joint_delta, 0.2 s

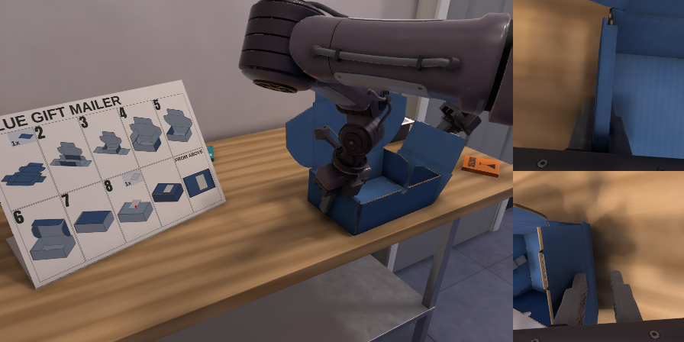R joints 94 65 -113 98 -39 24 -49, 525 -213 99, 17 61 -78, 2 -79 -61, 24. L joints 91 32 -115 101 -58 -22 -22, 515 120 25, 34 0 -94, 2 -100 1, 9. Torso joints 779. Base. Camera -60 627 498, 77 -43 -46, -49 -87 1

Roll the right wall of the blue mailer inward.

R498502521565517414548522 L497500496501505489502491 B500500500
